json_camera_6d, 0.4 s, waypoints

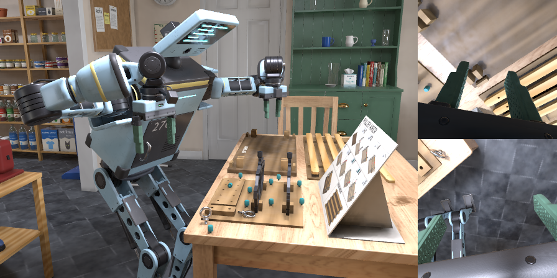R -141 13 999, 2 97 23, -59 20 -78, 110. L 268 -102 1575, 2 97 23, 89 -12 44, 46. Base. Camera 1250, -2 -97 -23
{"right": {"position": [-0.141, 0.013, 0.999], "rotation": [0.807, 0.123, -0.577, -0.590, 0.196, -0.783], "gripper": 0.110}, "left": {"position": [0.268, -0.102, 1.575], "rotation": [-0.453, -0.199, 0.869, 0.891, -0.124, 0.436], "gripper": 0.046}, "base": [0.000, 0.000, 0.000]}

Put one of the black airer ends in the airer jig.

{"right": {"position": [-0.142, 0.013, 0.999], "rotation": [0.807, 0.123, -0.578, -0.590, 0.197, -0.783], "gripper": 0.110}, "left": {"position": [0.233, -0.065, 1.434], "rotation": [-0.152, -0.227, 0.962, 0.988, -0.049, 0.144], "gripper": 0.046}, "base": [0.000, 0.000, 0.000]}
